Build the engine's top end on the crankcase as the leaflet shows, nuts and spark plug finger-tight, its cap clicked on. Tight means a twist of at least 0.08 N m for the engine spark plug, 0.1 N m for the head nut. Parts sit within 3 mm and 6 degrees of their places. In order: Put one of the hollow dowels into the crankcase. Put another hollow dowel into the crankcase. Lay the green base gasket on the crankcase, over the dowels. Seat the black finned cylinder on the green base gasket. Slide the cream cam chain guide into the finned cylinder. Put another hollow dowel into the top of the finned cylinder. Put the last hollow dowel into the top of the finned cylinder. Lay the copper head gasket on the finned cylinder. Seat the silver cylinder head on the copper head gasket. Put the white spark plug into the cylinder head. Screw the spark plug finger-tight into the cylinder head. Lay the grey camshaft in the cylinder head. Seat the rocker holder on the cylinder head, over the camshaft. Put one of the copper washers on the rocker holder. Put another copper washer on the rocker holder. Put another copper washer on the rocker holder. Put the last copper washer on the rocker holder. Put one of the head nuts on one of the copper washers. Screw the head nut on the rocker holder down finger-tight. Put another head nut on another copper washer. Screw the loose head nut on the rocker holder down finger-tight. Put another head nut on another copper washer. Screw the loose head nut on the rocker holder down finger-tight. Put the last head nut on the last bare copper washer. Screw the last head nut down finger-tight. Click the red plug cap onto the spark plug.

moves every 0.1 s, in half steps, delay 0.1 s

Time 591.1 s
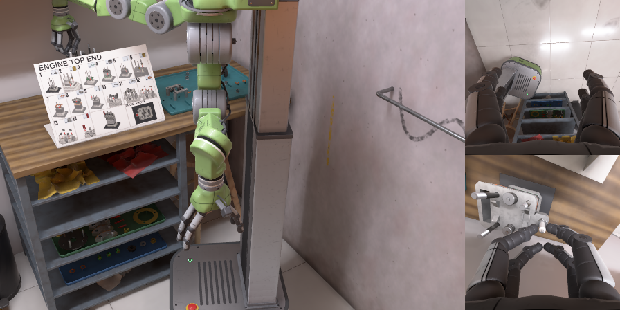C532 R339689732500600500437500422012t518486646i518513647m482509645r482492645e408630696 L491712493500600500411500453126t518574647i518426647m482426647r482574647e488663569

Ri500502500m500503500r500497500
Rm500504501r500495501
R500498494500472500500r500495501
R497498488500428500500m500503501r500496501
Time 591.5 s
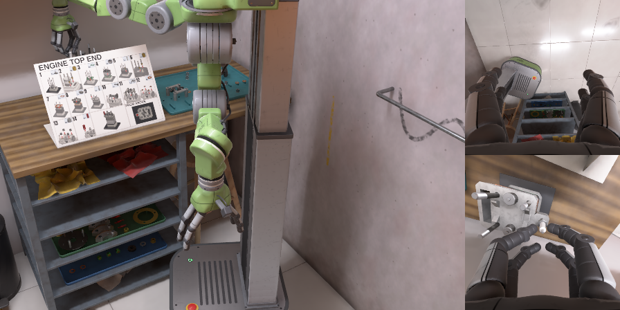C532 R340689732500600500439500421014t518485646i518515646m482513646r482488646e408630696 L491712493500600500411500453126t518574647i518426647m482426647r482574647e488663569

R495496482500398500500
R499498480500388500500r500498500
R503498480500388500500r500499500
R507498480500388500500
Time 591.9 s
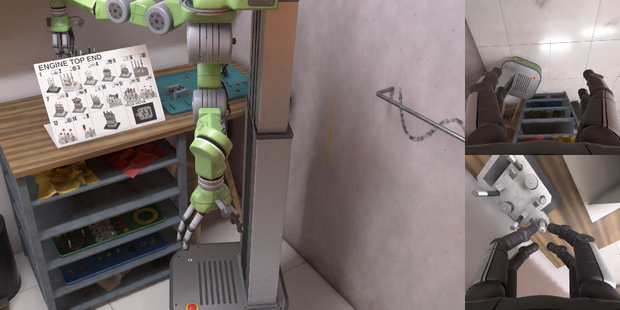C532 R339690728500600500507500400015t518485646i518515646m482515646r482485646e407633695 L491712493500600500411500453126t518574647i518426647m482426647r482574647e488663569

R511498483500388500500
R513498485500388500500
R515498487500390500500
R518498491500388500500
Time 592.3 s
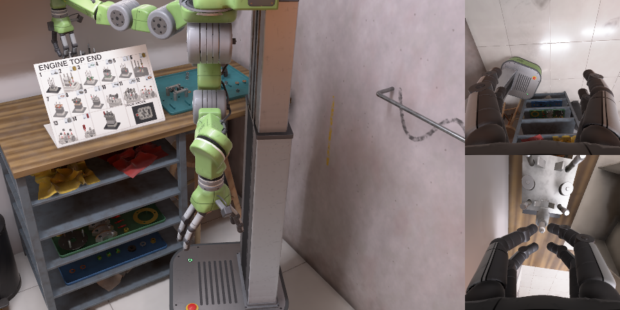C532 R340689725500600500578500437015t518485646i518515646m482515646r482485646e409639693 L491712493500600500411500453126t518574647i518426647m482426647r482574647e488663569

R518498493500388500500
R520498497500388500500
R516500499500418498500
R510498501500462500500
